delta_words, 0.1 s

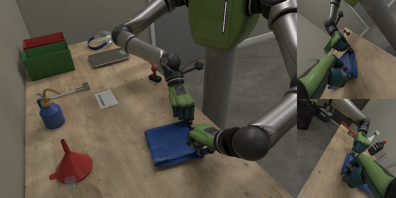R 89 549 613, 4 98 -21, 21 -21 -95, 0, tips 15 37 123, 16 57 124, 7 45 63, -10 43 56, -22 42 51. L 103 543 477, -29 94 16, 38 26 -89, 0, tips 15 -40 123, 16 -56 124, 6 -45 62, -10 -43 56, -22 -42 51. Camera 1476, -5 58 81, 100 9 0

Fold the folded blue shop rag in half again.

R left 1 up 2 away 4 open 1t500496501i500503500m500499507r500499504l501497503 L right 0 open 1t500493497i501508497m500501501r500500500l501501501
